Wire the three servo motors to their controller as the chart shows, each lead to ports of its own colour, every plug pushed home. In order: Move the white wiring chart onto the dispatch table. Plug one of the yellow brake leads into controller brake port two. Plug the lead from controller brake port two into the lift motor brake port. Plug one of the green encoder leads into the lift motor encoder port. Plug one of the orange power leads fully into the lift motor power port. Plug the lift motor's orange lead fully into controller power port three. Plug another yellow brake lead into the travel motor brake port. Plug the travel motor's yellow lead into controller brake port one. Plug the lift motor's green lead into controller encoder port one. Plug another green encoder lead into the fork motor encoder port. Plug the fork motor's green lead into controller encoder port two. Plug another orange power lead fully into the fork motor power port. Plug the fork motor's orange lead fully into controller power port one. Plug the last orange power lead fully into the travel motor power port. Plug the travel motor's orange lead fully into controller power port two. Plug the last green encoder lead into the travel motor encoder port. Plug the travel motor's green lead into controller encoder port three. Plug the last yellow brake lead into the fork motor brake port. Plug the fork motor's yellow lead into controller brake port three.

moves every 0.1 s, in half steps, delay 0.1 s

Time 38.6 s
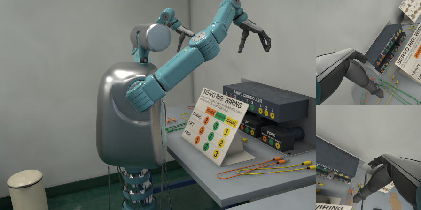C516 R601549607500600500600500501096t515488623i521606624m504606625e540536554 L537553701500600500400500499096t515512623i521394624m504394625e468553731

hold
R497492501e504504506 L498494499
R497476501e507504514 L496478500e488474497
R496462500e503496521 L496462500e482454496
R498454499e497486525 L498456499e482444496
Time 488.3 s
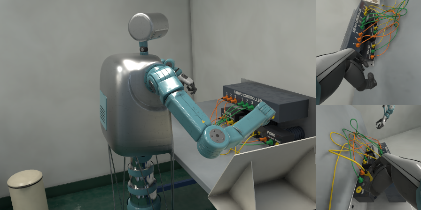C516 R606645589541586531475478594003t518533606i518558608m506545562e538616511 L537625731512597522412500547012t518472606i518434608m507456574e441568739

R545580521503490497500t501508496i502490494
R546560524501492497500t501509495i502489493
R544534530t500510495i501488493
R538516530
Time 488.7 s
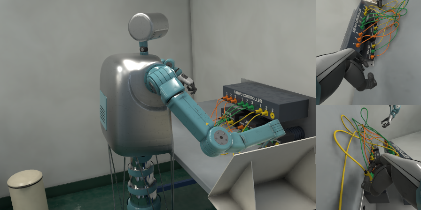C516 R616662594540584537468475591003t518533606i521558608m506545562e544621525 L537625731512597522412500547012t518472606i518434608m507456574e441568739

R523506519t501510495
hold
Rt501506497i502491495
Rt500503499i501494497
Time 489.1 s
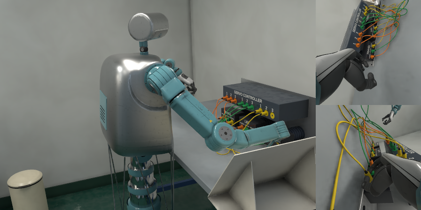C516 R621664598540584536468476591003t518534606i518558608m506545562e548620532 L537625731512597522412500547012t518472606i518434608m507456574e441568740

hold
R503500501500498500500
R508504503499490507500
R514506507496482512500
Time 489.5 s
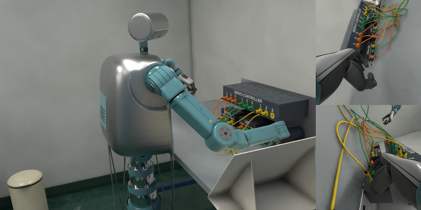C516 R621664598540584536467476591003t518533607i518558608m506545562e549620532 L537625731512597522412500547012t518472606i518434608m507456574e441568739

R519502510496486510500
R518500508t500504497
R512500504t500503498
Rt499505498i501493496
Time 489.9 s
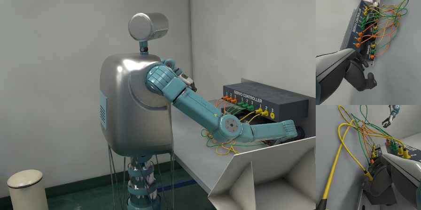C516 R624665600531587538461475589003t519533606i518558608m506545562e556614540 L537625731512597522412500547012t518472606i518434608m507456574e441568740

Rt500506497i502492495
Rt499507497i502491495
Rt499510495i502488493m500500501
R509496501501496497500t500514492i503485490
